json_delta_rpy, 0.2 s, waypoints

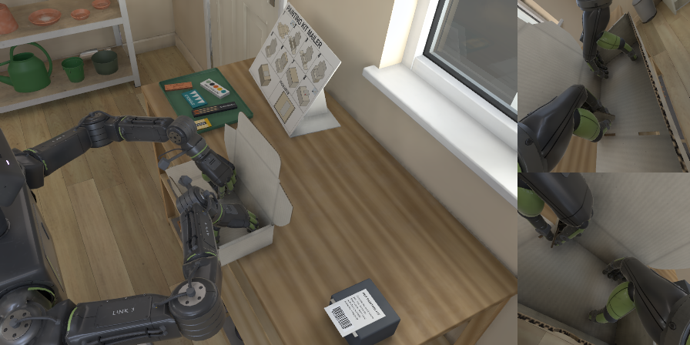R 532 -43 816, 1 0 -100, 100 4 1, 78, tips 15 0 124, 21 93 125, 4 92 124, -12 94 122, -27 95 107. L 560 90 827, 19 0 -98, -41 91 -8, 0, tips 15 -35 122, 21 -47 125, 4 -46 124, -12 -45 121, -27 -48 109. Base. Camera 215 -768 1843, 34 62 -71, 89 -46 2

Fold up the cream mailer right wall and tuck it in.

{"right": {"position": {"x": -2.7, "y": 0.0, "z": -13.7}, "rotation": {"roll": -0.2, "pitch": 0.8, "yaw": 0.2}, "grip": 0.82, "thumb": {"thumb_x": 0.5, "thumb_y": 0.6, "thumb_z": 0.2}, "index": {"index_x": 0.0, "index_y": 0.2, "index_z": 0.0}, "middle": {"middle_x": -0.1, "middle_y": 2.1, "middle_z": 1.9}, "ring": {"ring_x": 0.1, "ring_y": -0.4, "ring_z": -0.2}, "little": {"little_x": -0.1, "little_y": 0.1, "little_z": -0.1}}, "left": {"position": {"x": 0.7, "y": 0.4, "z": -2.0}, "rotation": {"roll": 0.0, "pitch": 0.1, "yaw": 0.1}, "thumb": {"thumb_x": 2.7, "thumb_y": -29.1, "thumb_z": -14.1}, "index": {"index_x": -2.0, "index_y": 19.7, "index_z": -10.3}, "middle": {"middle_x": 2.3, "middle_y": 12.9, "middle_z": -8.9}, "ring": {"ring_x": 0.9, "ring_y": 2.6, "ring_z": -1.7}, "little": {"little_x": 0.7, "little_y": -0.1, "little_z": 0.1}}, "base": {"forward": 0.0, "left": 0.1, "turn_left": 0.0}}
